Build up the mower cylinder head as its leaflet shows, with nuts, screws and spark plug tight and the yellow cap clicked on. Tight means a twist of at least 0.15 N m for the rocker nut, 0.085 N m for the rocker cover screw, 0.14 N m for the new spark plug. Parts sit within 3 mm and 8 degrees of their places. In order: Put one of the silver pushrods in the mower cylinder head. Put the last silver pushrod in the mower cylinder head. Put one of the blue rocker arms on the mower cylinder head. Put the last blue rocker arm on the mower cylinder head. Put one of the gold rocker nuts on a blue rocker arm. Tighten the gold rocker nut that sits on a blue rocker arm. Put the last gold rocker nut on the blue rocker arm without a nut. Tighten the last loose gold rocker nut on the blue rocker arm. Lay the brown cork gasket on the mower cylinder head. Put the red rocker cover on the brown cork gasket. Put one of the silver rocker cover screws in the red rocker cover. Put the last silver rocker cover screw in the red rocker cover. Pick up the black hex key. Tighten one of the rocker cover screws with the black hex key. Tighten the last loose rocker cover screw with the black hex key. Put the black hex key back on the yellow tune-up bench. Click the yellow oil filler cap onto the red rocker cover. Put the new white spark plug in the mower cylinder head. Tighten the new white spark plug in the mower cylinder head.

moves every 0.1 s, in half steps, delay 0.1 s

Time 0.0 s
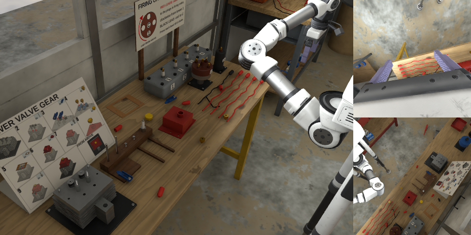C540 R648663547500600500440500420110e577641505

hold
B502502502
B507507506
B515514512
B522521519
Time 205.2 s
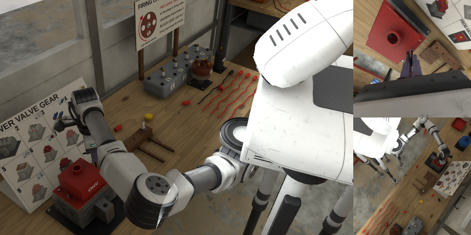C540 R446695423500600500468500595004e495640347

hold
hold
R500502500500522500500
R498502500500550500500
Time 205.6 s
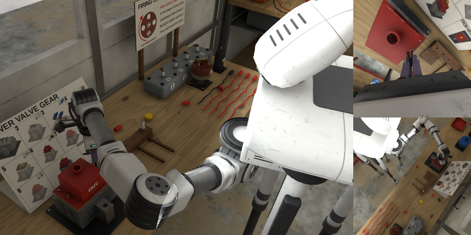C540 R446696423500600500479501598004e494641347

R498502500500578500500
R498502500500596500500
R498502500502606500500
R498502500502610500500
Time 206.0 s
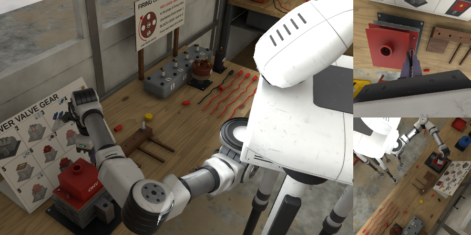C540 R446696423501600499540500592004e492647346

R498502500502610502500
R498502500500608502500
R498502502500608500500e498508498
R498502502500608500500
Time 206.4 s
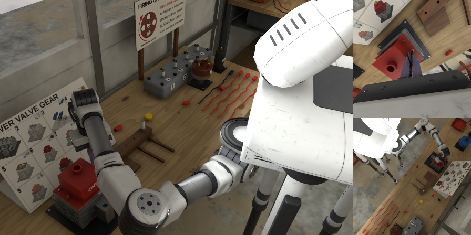C540 R446696422500600499597500524004e491651346

R498502502502608500500e496514500
R498502502502608500500e502494500
R498502502502608500500
R500502502502608500500e498512498
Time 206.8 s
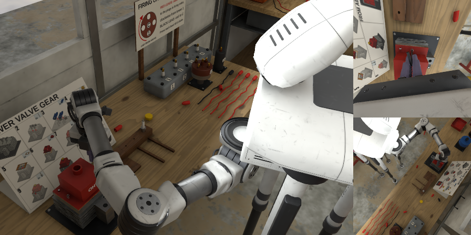C540 R446696422500600500589500455004e490652346

R500502502500608500500e502494500
R500502502502608500500e502494500
R500502502502608500500
R500502502500608500500e498506500
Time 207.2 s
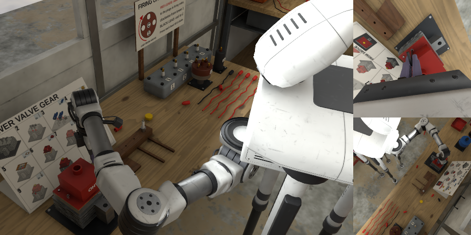C540 R446696423500600500529500404004e490653346

R500502502500608500500e502494500
R500502502500608500500
R500502502500608500500
R500502500500602500500
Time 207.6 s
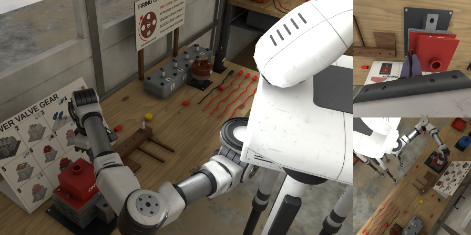C540 R446696423500600500451500413004e489654346

R500502500502564500500
hold
R500502500500504500500
hold
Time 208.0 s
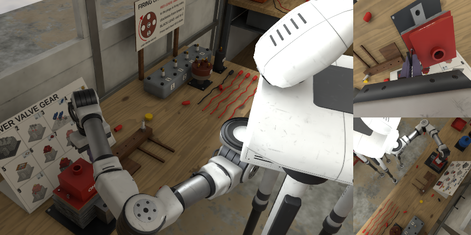C540 R446696423500600501428500431004e489657346

hold
R500494500500492500500
R500486500500480500500
R500480500500444500500
